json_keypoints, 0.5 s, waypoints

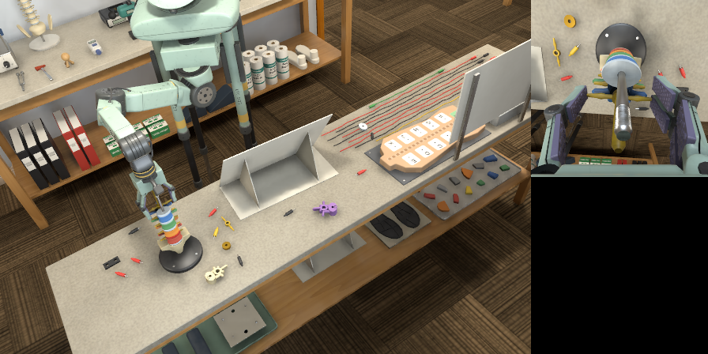R 771 -80 997, 0 1 -100, 58 -82 -1, 82. Base. Camera 1717 347 2039, -70 -7 -71, 2 99 -11
{"arm": {"points": [770.9, -81.3, 1117.5, 741.5, -38.7, 997.9, 800.0, -121.7, 997.0]}, "base": [0.0, 0.0, 0.000]}

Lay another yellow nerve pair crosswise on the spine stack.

{"arm": {"points": [770.9, -81.6, 1113.0, 737.5, -32.6, 993.5, 804.5, -128.2, 992.6]}, "base": [0.3, -0.3, 0.000]}
